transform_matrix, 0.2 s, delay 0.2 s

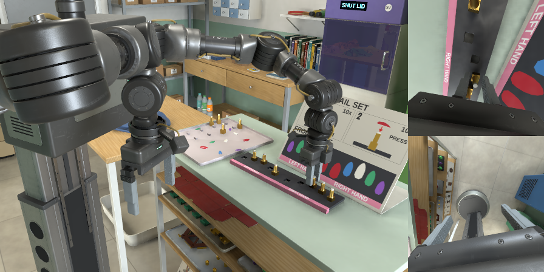R 362 -136 1097, 0 0 -100, 0 -100 0, 110. L 566 428 893, 0 0 -100, 37 93 0, 28. Base. Camera 754 -617 1489, -45 80 -40, 87 49 -1
right matrix: 1.000 0.001 -0.001 0.362 0.001 -1.000 0.001 -0.136 -0.001 -0.001 -1.000 1.097; gripper: 0.110
left matrix: -0.930 0.367 0.002 0.566 0.367 0.930 -0.001 0.428 -0.002 0.000 -1.000 0.893; gripper: 0.028
base: 0.000 0.000 0.000

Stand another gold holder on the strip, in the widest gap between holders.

right matrix: 1.000 0.000 0.000 0.362 0.000 -1.000 0.000 -0.135 0.000 0.000 -1.000 1.097
left matrix: -0.942 0.335 -0.004 0.476 0.335 0.942 -0.002 0.473 0.003 -0.003 -1.000 0.931; gripper: 0.033
